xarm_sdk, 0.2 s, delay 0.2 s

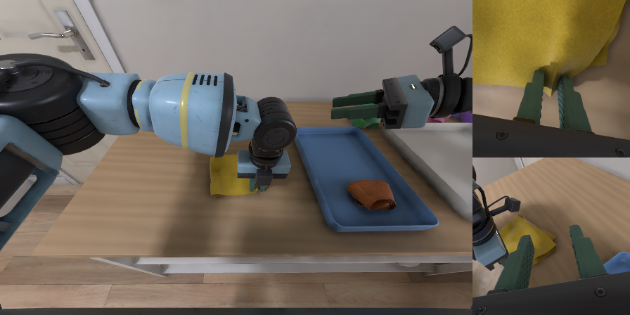R 545 -221 964, 40 83 -38, 90 -43 0, 40. L 463 -56 775, 1 2 -100, 0 -100 -2, 17. Base. Head 0 49. Camera 238 0 1149, 66 0 -75, 0 -100 0
right.set_servo_cartesian([544.9, -221.3, 964.5, 179.4, -67.7, 64.9])
right.set_gripper_position(310)
left.set_servo_cartesian([462.7, -56.3, 774.7, -178.7, -0.4, -0.1])
left.set_gripper_position(131)
base.move(0.0, 0.0, 0.0)
head.move(0.0, 48.6)

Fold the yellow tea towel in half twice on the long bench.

right.set_servo_cartesian([545.4, -221.4, 964.2, 179.5, -67.7, 64.9])
left.set_servo_cartesian([462.9, -49.1, 770.8, -178.5, -0.2, 0.0])
left.set_gripper_position(64)
base.move(0.1, 0.1, 0.0)
head.move(-0.1, 48.6)
